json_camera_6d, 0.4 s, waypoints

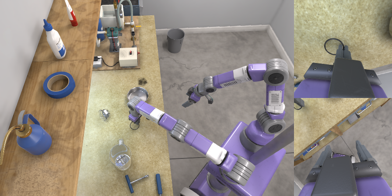R 248 11 1282, -38 37 85, 38 -78 50, 80. L -64 156 1350, 1 55 84, 60 -67 43, 6. Camera 1245, -1 -55 -84
{"right": {"position": [0.248, 0.011, 1.282], "rotation": [-0.844, -0.513, -0.156, 0.379, -0.776, 0.505], "gripper": 0.080}, "left": {"position": [-0.064, 0.156, 1.350], "rotation": [-0.799, -0.499, 0.337, 0.602, -0.671, 0.434], "gripper": 0.006}}

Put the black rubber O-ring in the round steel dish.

{"right": {"position": [0.248, 0.011, 1.282], "rotation": [-0.844, -0.513, -0.155, 0.379, -0.776, 0.505], "gripper": 0.080}, "left": {"position": [-0.061, 0.088, 1.340], "rotation": [-0.736, -0.660, 0.151, 0.654, -0.636, 0.409], "gripper": 0.005}}
